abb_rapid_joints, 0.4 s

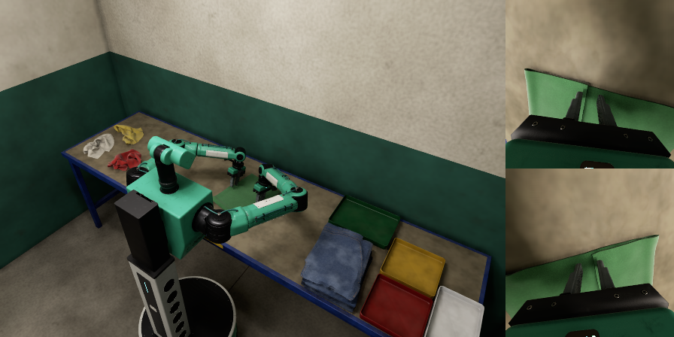R joints 85 27 -102 86 100 -81 -24, 584 -113 32, -26 4 -96, -95 16 26, 29. L joints 78 22 -90 76 91 -94 -45, 616 100 32, -27 5 -96, 95 -16 -28, 29. Torso joints 609. Base. Camera -646 -925 1470, 64 45 -63, 57 -82 0
T_ROB_R: MoveAbsJ [84.9,27.5,-102.3,85.5,100.5,-81.2,-24.5], vmax, fine, tool0;
T_ROB_R: g_MoveTo 28.9;
T_ROB_L: MoveAbsJ [77.7,21.6,-90.5,75.8,91.1,-93.7,-45.3], vmax, fine, tool0;
T_ROB_L: g_MoveTo 28.6;
Set_torso [609.1];
Set_base [0.0,0.0,0.0];

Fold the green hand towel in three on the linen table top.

T_ROB_R: MoveAbsJ [86.6,27.4,-103.3,85.4,97.4,-79.1,-24.0], vmax, fine, tool0;
T_ROB_R: g_MoveTo 29.9;
T_ROB_L: MoveAbsJ [78.9,21.5,-90.7,75.9,88.0,-90.3,-45.2], vmax, fine, tool0;
Set_torso [611.0];
Set_base [0.1,0.0,0.0];
